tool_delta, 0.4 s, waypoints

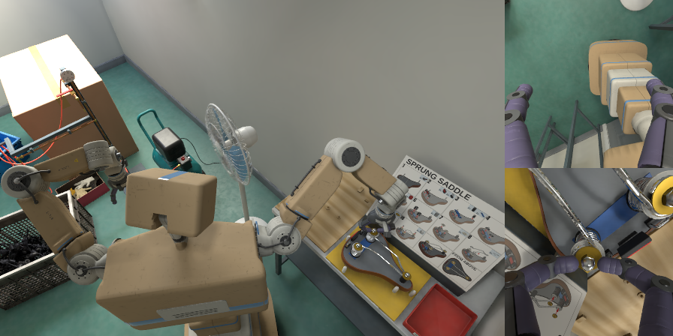R 394 1083 546, 0 100 0, -100 0 8, 19, tips 0 -19 129, 0 16 130. L -519 939 643, 0 100 0, 99 0 13, 126, tips 0 75 146, 0 -74 147. Base. Camera 1203, -5 77 63, 100 7 0

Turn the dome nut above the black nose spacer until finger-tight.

R503498482500500498501t500500500i500501500 L500500500500500500500 B500500500
